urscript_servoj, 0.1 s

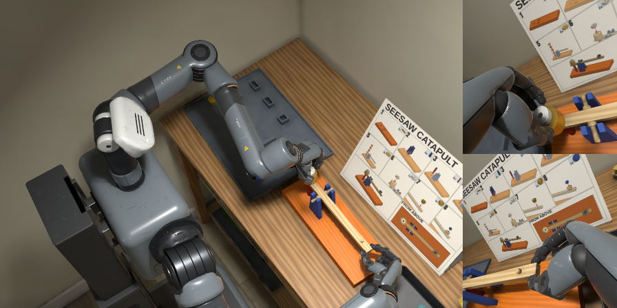R joints -10 52 10 103 107 -56 25, 509 -335 113, 1 93 -37, 97 -11 -23, 7, tips 17 28 123, 24 58 125, 6 45 63, -14 43 56. L joints 87 33 -88 115 53 -94 122, 507 -63 168, 0 -1 -100, -95 -32 0, 37, tips 17 -20 123, 26 -73 125, 6 -73 124, -13 -40 67. Torso joints 636. Camera -1 -751 1562, 21 52 -83, 85 -52 -11
servoj([-0.1786, 0.9118, 0.1788, 1.7954, 1.8661, -0.9795, 0.4338]) # right
rq_move(237) # right
set_thumb([0.017, 0.028, 0.123]) # right
set_index([0.024, 0.058, 0.125]) # right
set_middle([0.006, 0.045, 0.063]) # right
set_ring([-0.014, 0.043, 0.056]) # right
servoj([1.5212, 0.5706, -1.5356, 2.0023, 0.9250, -1.6367, 2.1223]) # left
rq_move(156) # left
set_thumb([0.017, -0.020, 0.123]) # left
set_index([0.026, -0.073, 0.125]) # left
set_middle([0.006, -0.073, 0.124]) # left
set_ring([-0.013, -0.040, 0.067]) # left
set_torso([0.636])

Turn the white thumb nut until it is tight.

servoj([-0.1791, 0.9124, 0.1793, 1.7969, 1.8662, -0.9797, 0.4354]) # right
rq_move(255) # right
set_thumb([0.021, 0.045, 0.119]) # right
set_index([0.023, 0.043, 0.119]) # right
set_ring([-0.013, 0.043, 0.056]) # right
servoj([1.5431, 0.4641, -1.5136, 1.8931, 1.0611, -1.7996, 2.3599]) # left
rq_move(155) # left
set_index([0.025, -0.073, 0.125]) # left
set_middle([0.006, -0.074, 0.124]) # left
